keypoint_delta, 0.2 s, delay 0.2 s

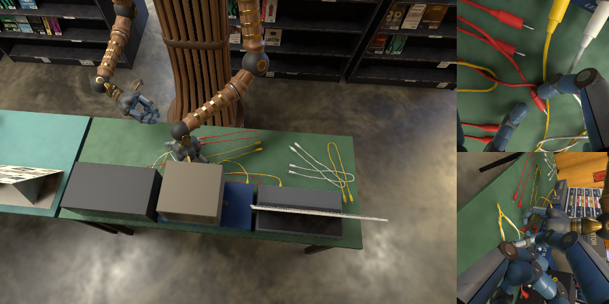R -380 1110 689, 82 40 -40, -18 -49 -86, 0, tips 0 17 152, 17 1 179, 0 -24 111, -17 0 179. L -221 1256 538, 0 100 0, -50 0 -86, 26, tips 0 23 163, 146 0 157, 0 -23 163, -146 0 157. Base. Camera 2061, -2 91 41, 100 3 0

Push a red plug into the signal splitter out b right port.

R500500500t500502498i500500500m500498502r500500500 L516503514502500505498500497t500499500i500500500m500500500r499500500 B500500500
